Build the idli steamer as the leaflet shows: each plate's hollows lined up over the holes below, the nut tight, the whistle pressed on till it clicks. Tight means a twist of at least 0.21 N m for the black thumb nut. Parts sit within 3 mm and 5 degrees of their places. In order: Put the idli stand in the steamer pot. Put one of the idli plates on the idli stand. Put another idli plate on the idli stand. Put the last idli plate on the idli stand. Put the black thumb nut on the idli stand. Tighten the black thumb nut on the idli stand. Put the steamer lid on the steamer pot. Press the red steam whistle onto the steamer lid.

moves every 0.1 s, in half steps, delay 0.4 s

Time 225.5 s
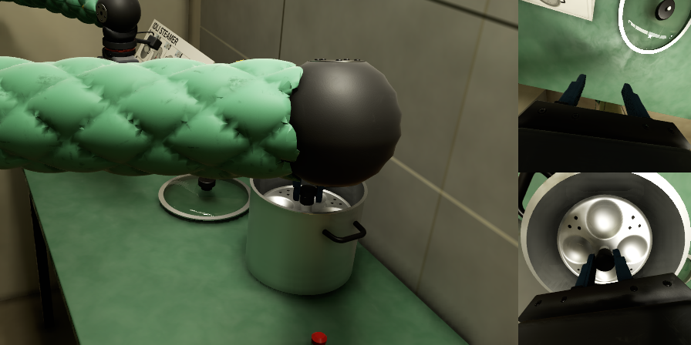C528 R530642493500600498400500510031e517552371 L432628557498600498546499411066e334579634

R498504498500594500500
R498504498500596500500e503498518
R500504498500596500500
R500504498500596500500
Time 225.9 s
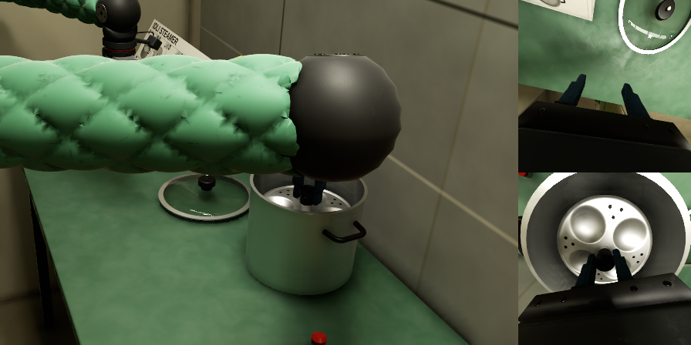C528 R531642494499600498423500564031e517550371 L432628557498600499546499411066e334579634

R500504498500594500500
R500504498500594500500e503498518
R500504498500596500500
R500504498500594500500
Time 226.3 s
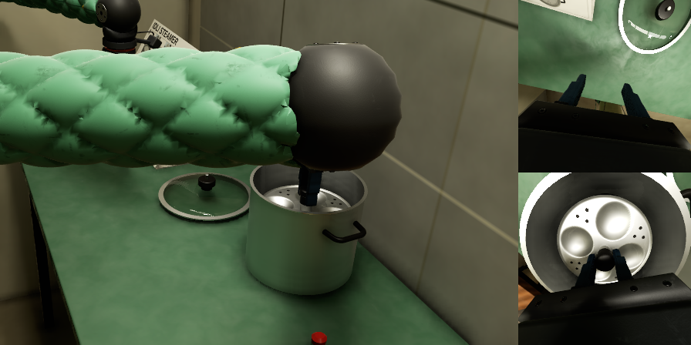C528 R532642494498600500485500599031e517548372 L432628557498600499546499411066e334579634

R500504498500598500500e502500516
R500504498500594500500
R500504498500576500500
R500504498500556500500
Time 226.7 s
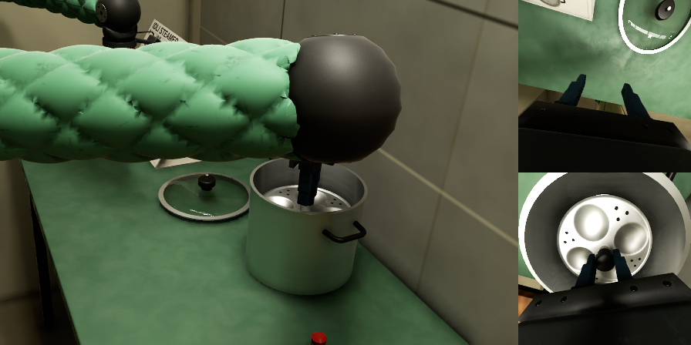C528 R532642493498600501552500585031e517547373 L432628557498600498546499411066e334579634

R500504498500530500500
R500504498500512500500
hold
hold
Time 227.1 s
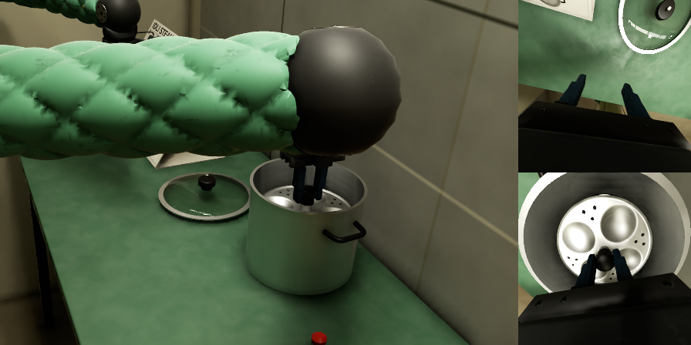C528 R532642492499600502594500535031e516545373 L432628557498600498546499411066e334579634

hold
hold
hold
hold
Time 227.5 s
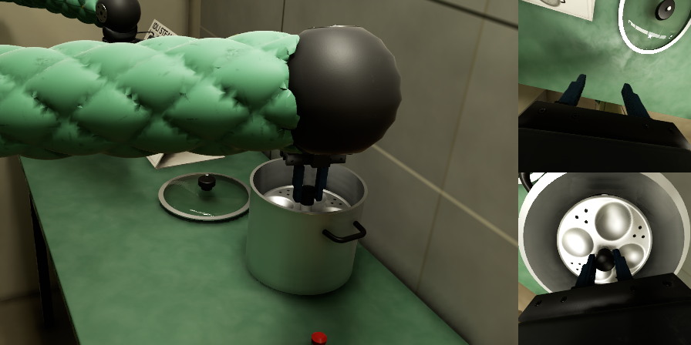C528 R532642492499600502598500522031e516545373 L432628557498600498546499411066e334579634

hold
R500500498500500500506
R500498498500500500514
R500496498500500500513
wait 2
R497498496500496500500
R497498496500478500500e502502514
R497498496500454500500
R498496498500424500500
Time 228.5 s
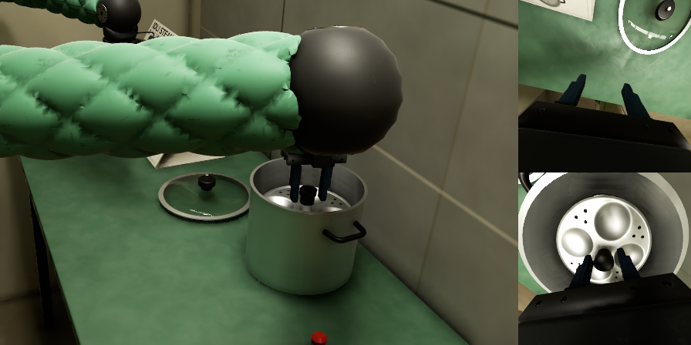C528 R533642492499600502598500522044e516545373 L432628557498600498546499411066e334579634

R500498498500402500500
R500498498502394500500e503514508
R499498496502392500500
R499496496500390500500
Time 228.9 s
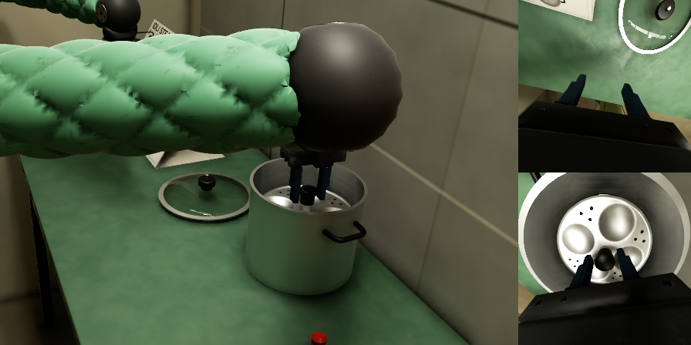C528 R532642492499600502592500539044e516545373 L432628557498600499546499411066e334579634

R499498496500390500500
R500498498500392500500e504512514
R498498498500394500500
R498498500502392500500
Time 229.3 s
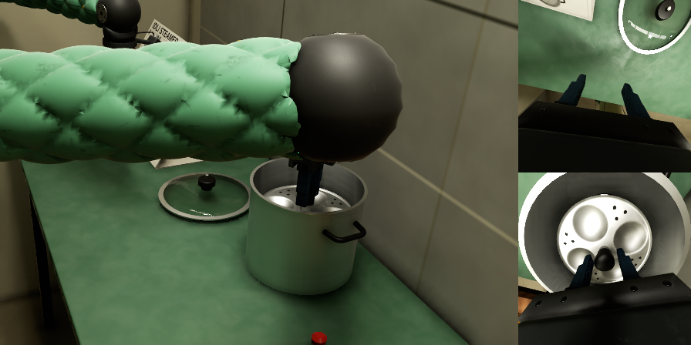C528 R532642493498600501539500592044e516547372 L432628557498600498546499411066e334580634

R498500498502392500500e503514510
R497498496500394500500
R500494498500392500500
R500498498500394500500
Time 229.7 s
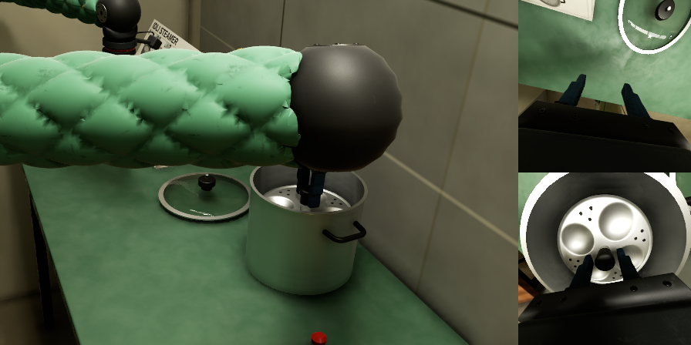C528 R532642494498600499458500591044e517549372 L432628557498600499546499411066e334579634

R500498498500392500500e503512510
R497498496500390500500
R498496498502394500500e503512508
R498498498500392500500
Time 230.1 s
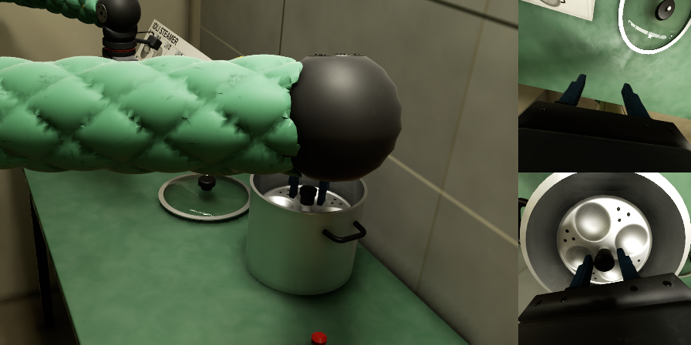C528 R531642494499600498405500531044e517551371 L432628557498600498546499411066e334579634

R500498498500394500500e503514510
R499498496500392500500
R499498496500394500500e501508510
R500498498500392500500
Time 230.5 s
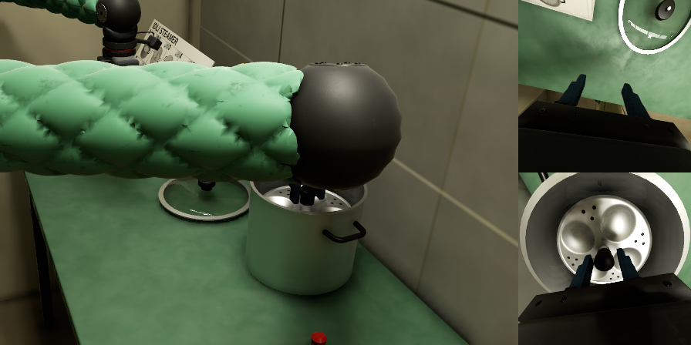C528 R530642493501600498413500451044e517552371 L432628557498600498546499411066e334579634

R498496498500392500500
R498496498500394500500e504510512
R499498496500392500500
R500498498500390500500
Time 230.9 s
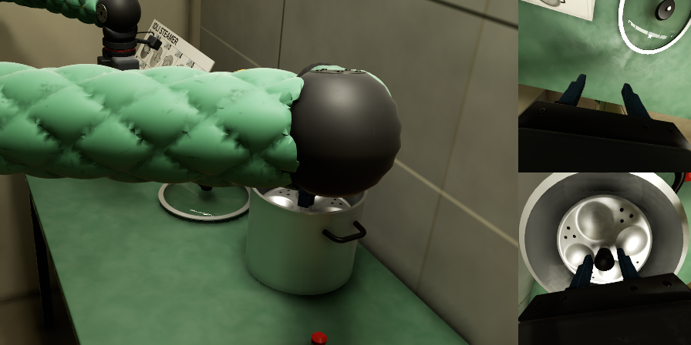C528 R530642492502600499475500403044e517554370 L432628557498600499546499411066e334579634

R500500498500394500500e503514510
R500498498500414500500
R500496498500440500500
R497498496500468500500
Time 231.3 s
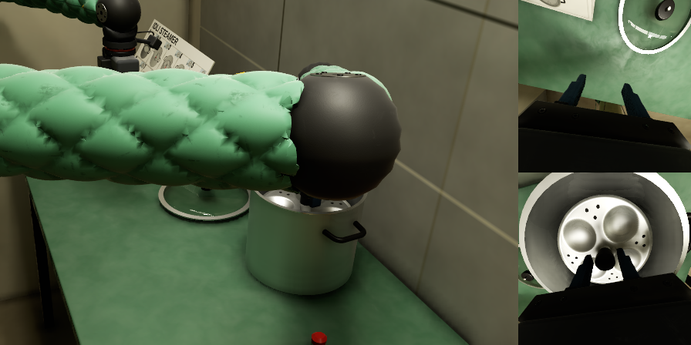C528 R531642491502600501554500416044e517555370 L432628557498600498546499411066e334579634

hold
R500496498
R500496498500500500496
hold
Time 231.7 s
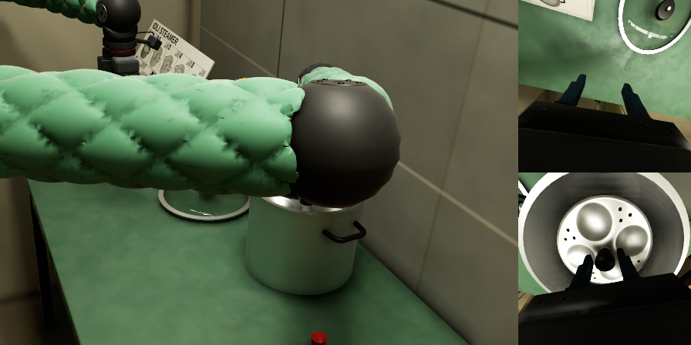C528 R532642491501600502592500462044e517556370 L432628557498600498546499411066e334579634

hold
R500498498500500500496
hold
R498498498500500500496
hold
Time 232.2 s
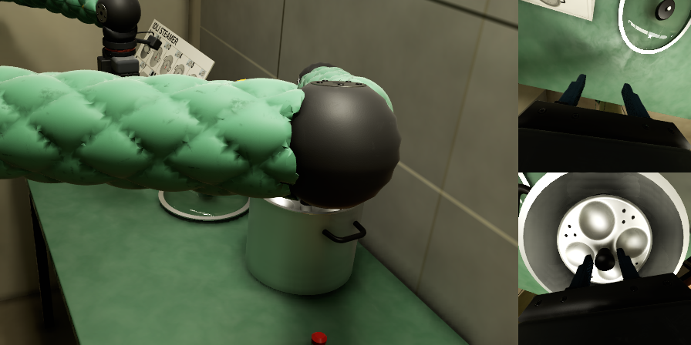C528 R532642491500600502596500470040e517556370 L432628557498600498546499411066e334579634

R498496498500500500496
hold
hold
R500498498
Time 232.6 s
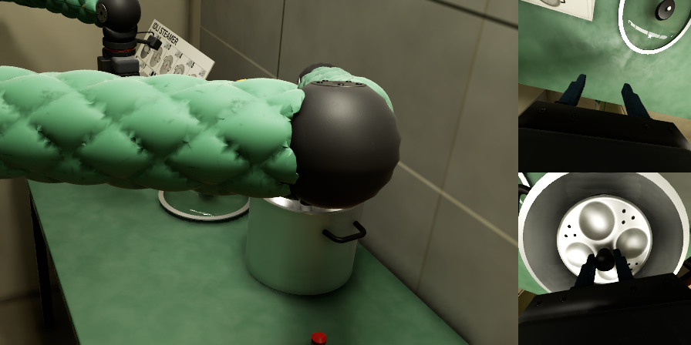C528 R532642491500600502596500470032e517556370 L432628557498600498546499411066e334579634

R500500498500500500496
R498504498
hold
hold
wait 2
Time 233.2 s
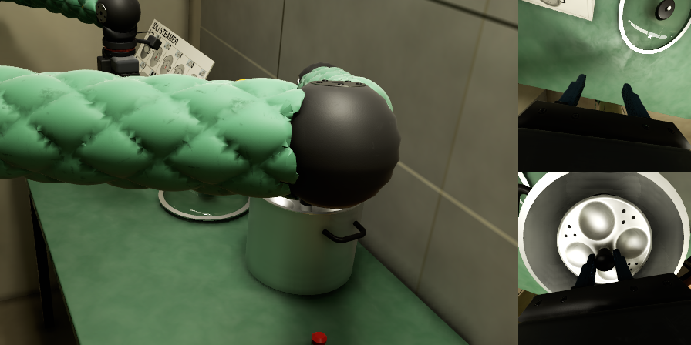C528 R532642491500600502596500470031e517556370 L432628557498600499546499411066e334579634

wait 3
R498506498500522500500e502500514
R498506498500546500500
R498504498500572500500
R498504498500592500500
R498504498500600500500e502502514
R498504498500598500500
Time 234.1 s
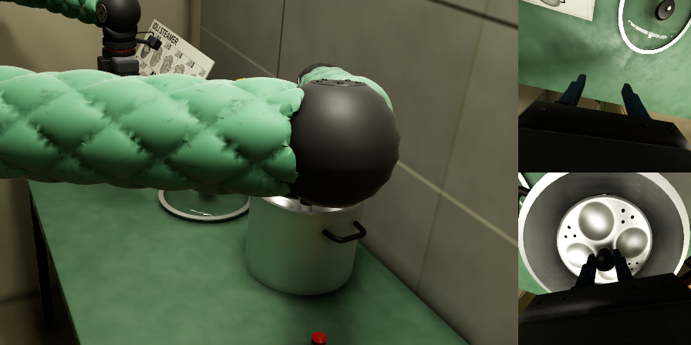C528 R532642491501600502594500465031e517556370 L432628557498600499546500411066e334579634

R498504498500582500500
R498504498500558500500
R498504498500532500500
hold
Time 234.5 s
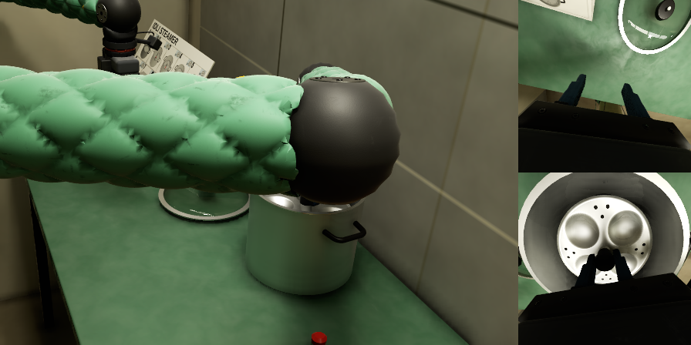C528 R531642491501600501555500416031e517555370 L432628557498600499546500411066e334580634

hold
R498504498500544500500e502500516
R498504498500586500500
R498504498500598500500
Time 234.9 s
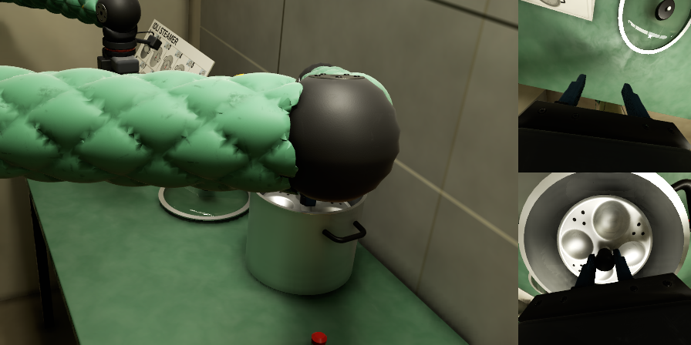C528 R531642492502600500513500401031e517555370 L432628557498600499546499411066e334580634

R497504496500594500500
R497504496500560500500
hold
hold
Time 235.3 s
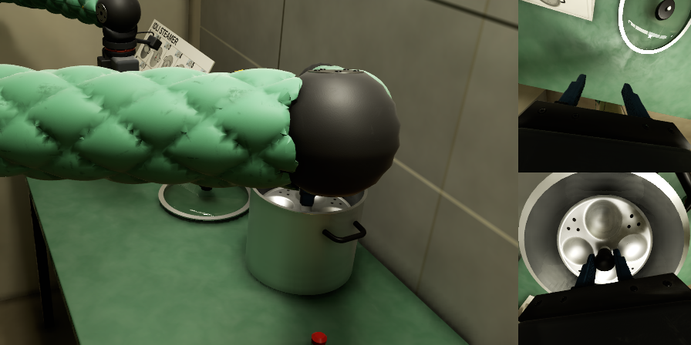C528 R530642492502600500480500402031e517554371 L432628557498600499546499411066e334580634

hold
R498504498500544500500e504502514
R498504498500586500500
R498504498500600500500e502498516
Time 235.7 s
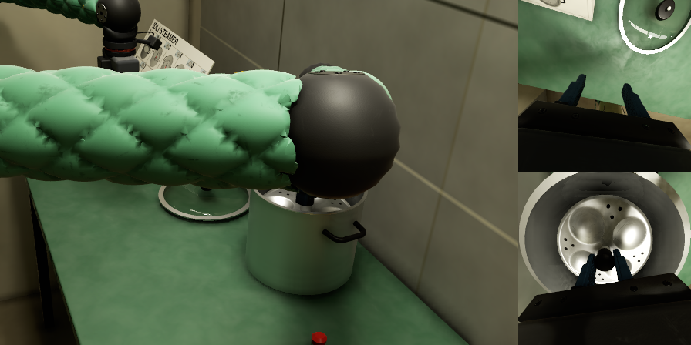C528 R530642492501600499440500420031e517554370 L432628557498600498546499411066e334580635

R497504496500594500500
R497504496500560500500
hold
hold
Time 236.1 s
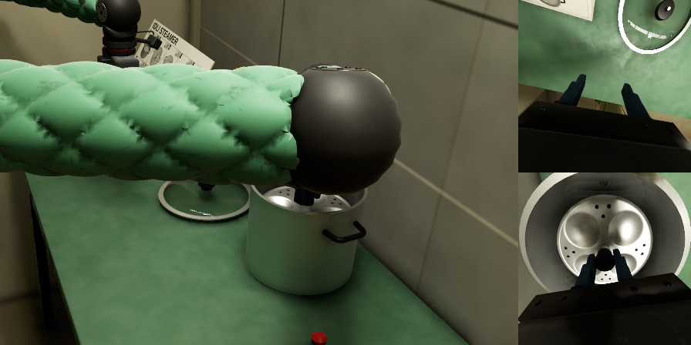C528 R530642493501600499418500443031e517553371 L432628557498600498546499411066e334579634

hold
R498504498498544500500
R500504498500586500500e503500520
R498504498500600500500
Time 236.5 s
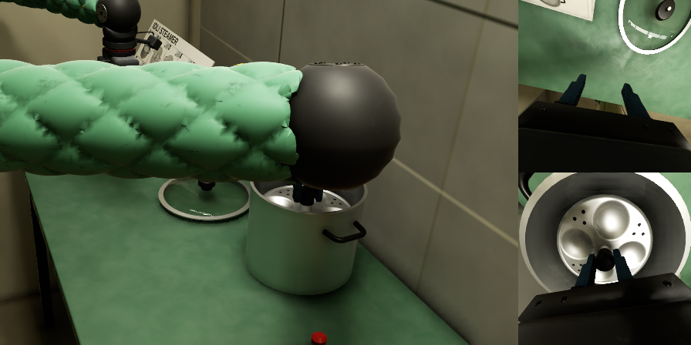C528 R530642493500600498401500484031e517552371 L432628557498600498546499411066e334579634

R499504496500594500500
R499504496500558500500
R499504496500522500500
hold
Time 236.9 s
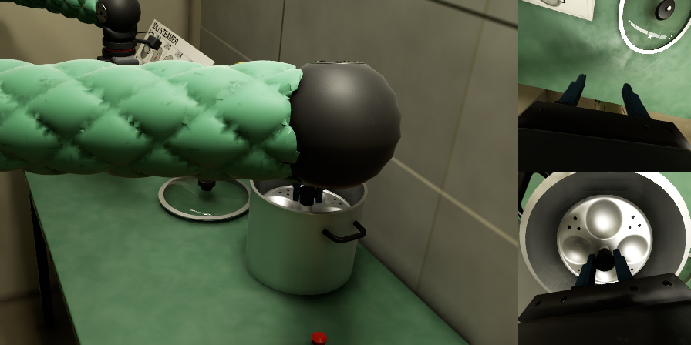C528 R530642494500600498401500516031e517552371 L432628557498600499546499411066e334579634

hold
R498504498500542500500
R498504498500584500500e503498518
R500504498500598500500
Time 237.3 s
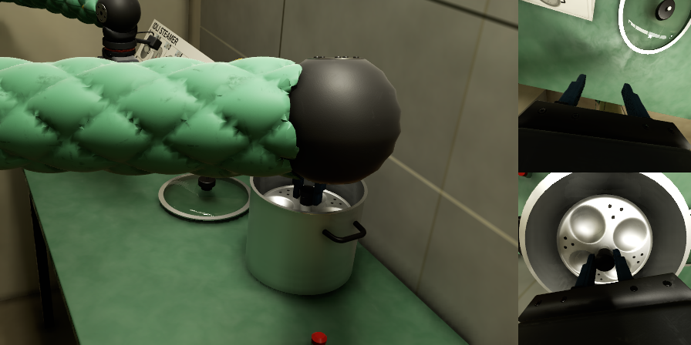C528 R531642494499600498418500558031e517551371 L432628557498600498546499411066e334579634

R500504498500596500500
R499504496500560500500
hold
hold
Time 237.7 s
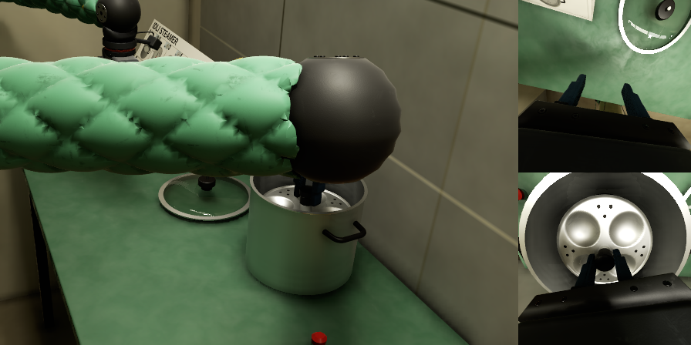C528 R531642494498600499440500580031e517550372 L432628557498600499546499411066e334579634

hold
R500504498500542500500e503500518
R500504498500586500500
R499504496500602500500
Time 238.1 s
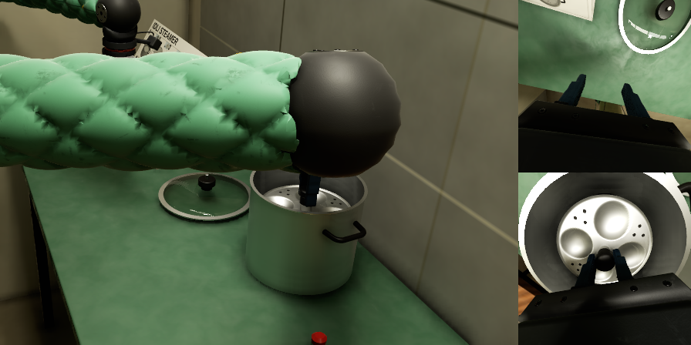C528 R532642494498600500481500598031e517550372 L432628557498600498546499411066e334579634

R499504496500592500500
R499504496500558500500e502500514
R499504496500522500500
hold
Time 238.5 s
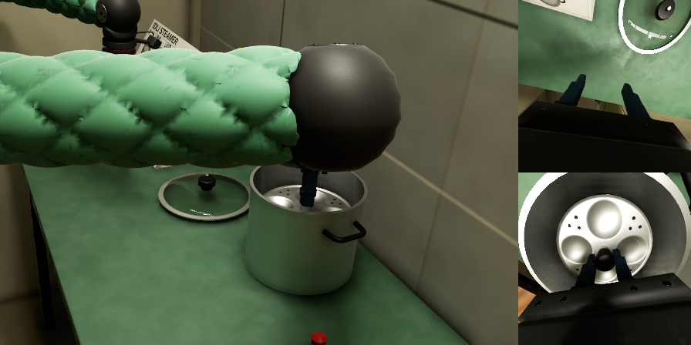C528 R532642493498600500513500599031e517549372 L432628557498600499546499411066e334579634

hold
R499504496500542500500
R499502496500584500500
R499502496500598500500e502500516
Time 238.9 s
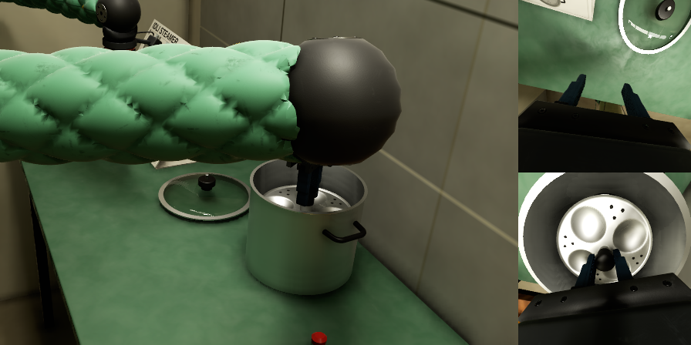C528 R532642493498600501555500584031e517547373 L432628557498600498546499411066e334579634

R499502496500592500500
R499502496500560500500
hold
R499502496500504500500
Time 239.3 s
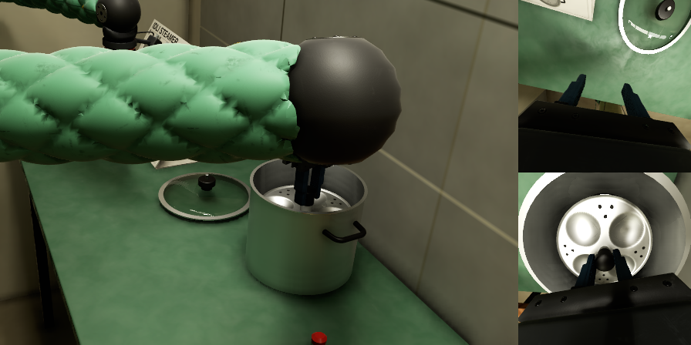C528 R533642493499600501572500569031e517547373 L432628557498600498546499411066e334579634

hold
hold
hold
hold
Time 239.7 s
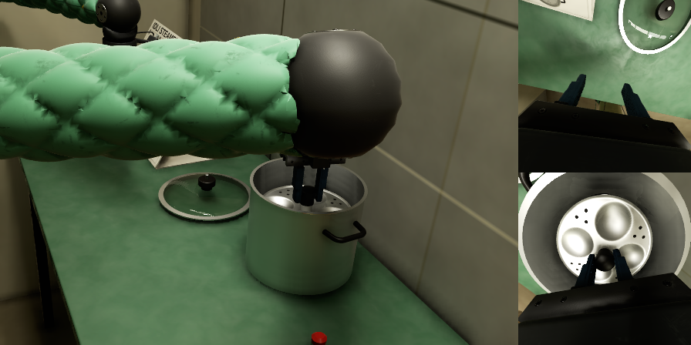C528 R532642492500600502597500522031e516546373 L432628557498600498546499411066e334579634

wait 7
R499500496500500500505
R499498496500500500515
R499498496500500500512
hold
R498496498
R498496498500496500500
R498496498500478500500
R500498498500456500500
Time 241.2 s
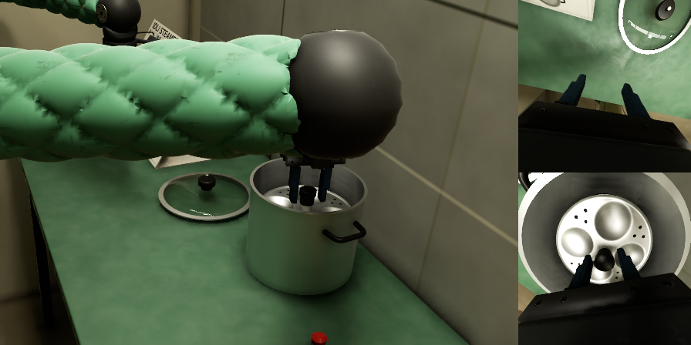C528 R533643492500600502598500522044e516546373 L432628557498600498546499411066e334579634

R500498498500430500500e503510510
R499498496500410500500
R497496496500402500500
R497498496500402500500e503514508
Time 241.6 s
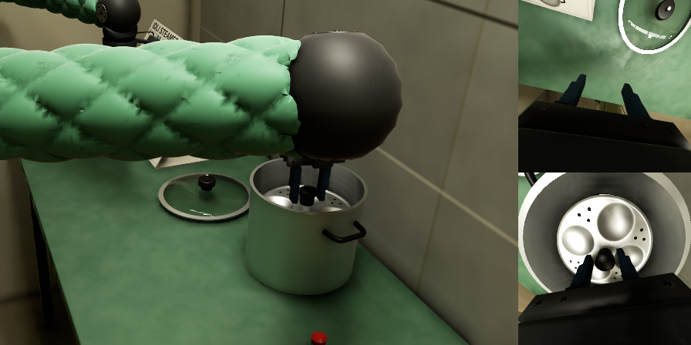C528 R532642492499600502594500533043e517546373 L432628557498600498546499411066e334579634

R500498498502398500500
R500496498500400500500
R500498498500402500500e504512512
R498498498500402500500
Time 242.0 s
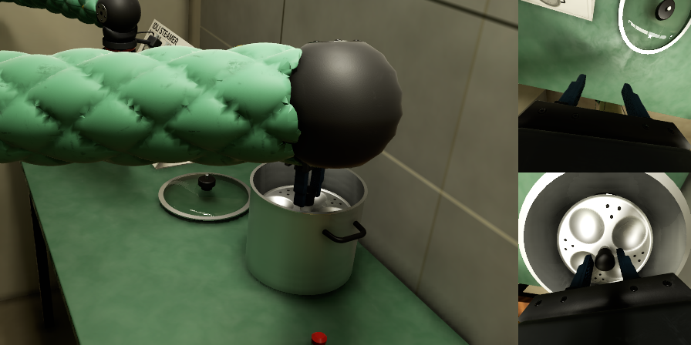C528 R532642493498600501553500585043e517548372 L432628557498600498546499411066e334579634

R498498498500400500500
R498498498500400500500e503514510
R500496498500402500500
R500496498500400500500
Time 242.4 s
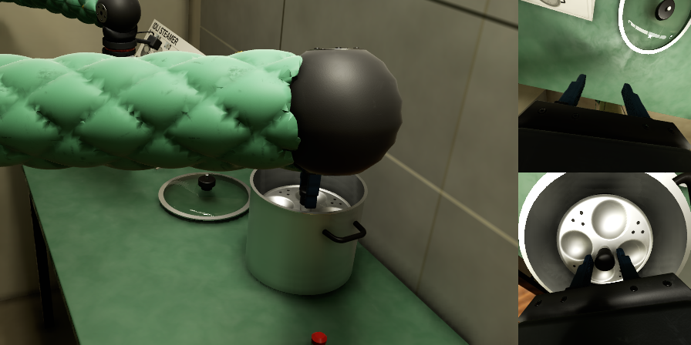C528 R532642494498600499480500598043e517549372 L432628557498600498546499411066e334579634

R499498496500400500500e503512508
R499500496500402500500
R498498498500400502500
R498498498500400502500e503514508
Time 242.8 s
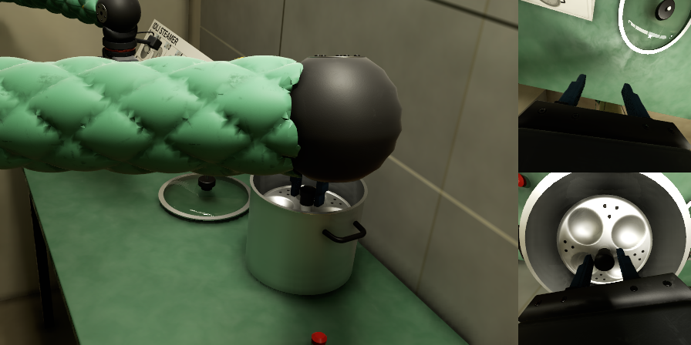C528 R531642494499600498424500565043e517551372 L432628557498600498546499411066e334579634

R500496498502402500500
R500496498502400500500e502506512
R498498498500400500500
R498496498500406500500
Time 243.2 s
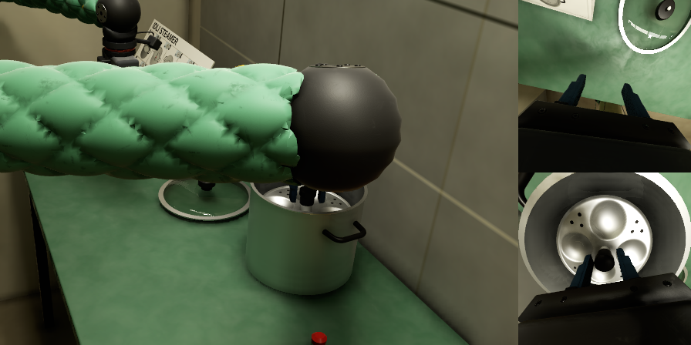C528 R530643493500600497401500484043e517553371 L432628557498600498546499411066e334579634

R499496496500422500500
R499498496500442500500
R498498498500470500500
Re502500516
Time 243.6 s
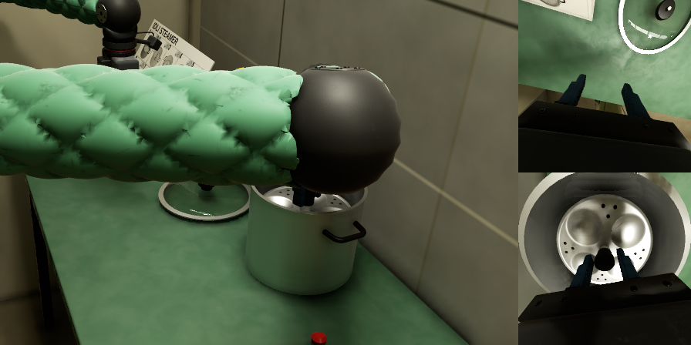C528 R530642492502600498432500426043e517553371 L432628557498600499546500411066e334580634

R500498498
hold
hold
R499498496500500500495
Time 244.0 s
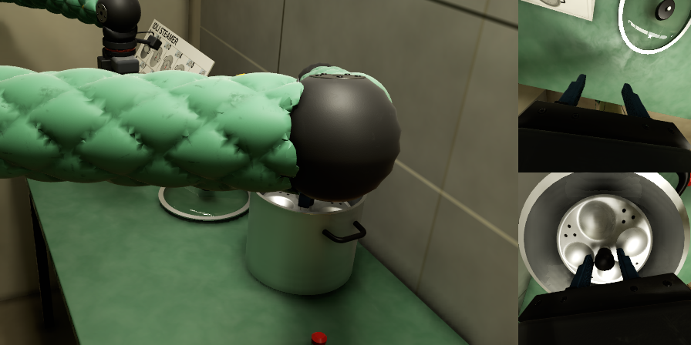C528 R530642492502600499471500404043e517555370 L432628557498600499546499411066e334580634

hold
hold
R498496498500500500495
hold
R498498498500500500495
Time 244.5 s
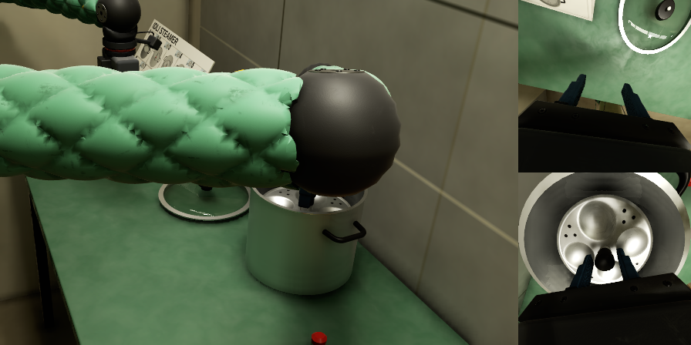C528 R530642492502600499470500404043e517554371 L432628557498600498546499411066e334580635

hold
hold
R500500498500500500495
R500506498
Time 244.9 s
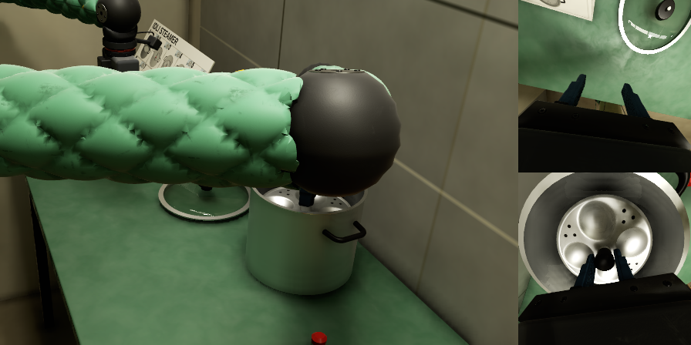C528 R530642492502600499471500404033e517554371 L432628557498600498546499411066e334580635

R500508498
hold
hold
hold
hold
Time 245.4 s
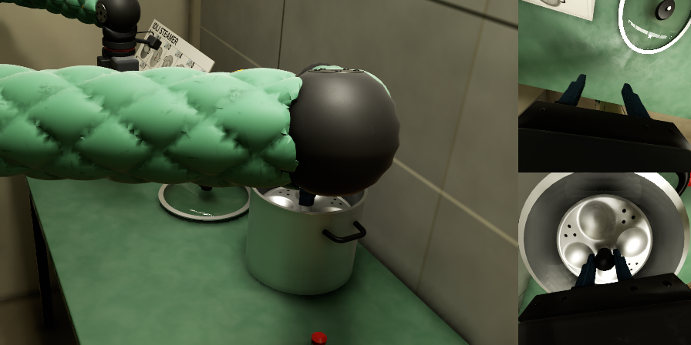C528 R530642492502600499471500404031e517554371 L432628557498600499546499411066e334580634

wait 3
R499508496500540500500
R499508496500572500500
R499508496500552500500
R500508498500518500500
hold
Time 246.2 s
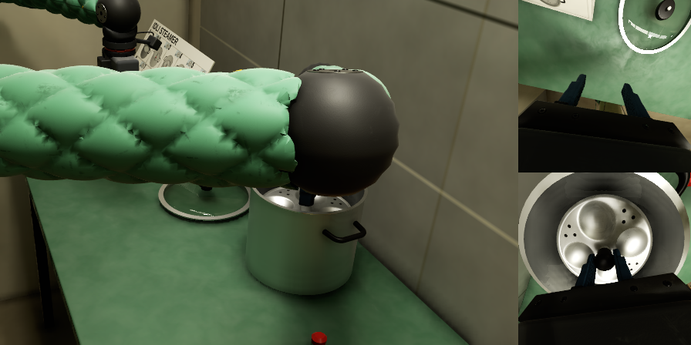C528 R530642492502600499471500404031e517554371 L432628557498600498546499411066e334580634

hold
R499508496500538500500e504504512
R499508496500572500500e503504510
R499508496500554500500e502502514
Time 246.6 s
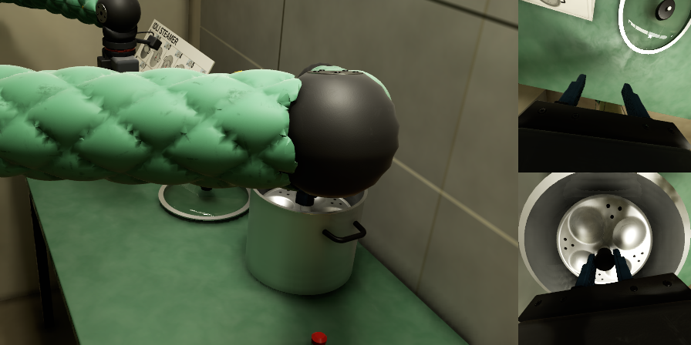C528 R530642492502600498440500420031e517554371 L432628557498600498546499411066e334580634

Re502506514
hold
hold
R499508496500540500500
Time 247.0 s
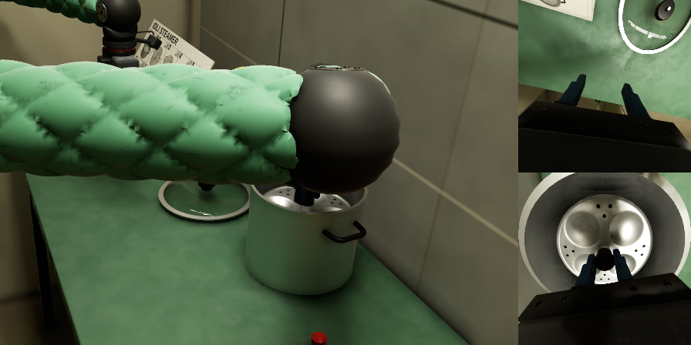C528 R530642493501600498420500439031e517553371 L432628557498600498546499411066e334579634

R499508496500572500500
R499508496500554500500
hold
hold
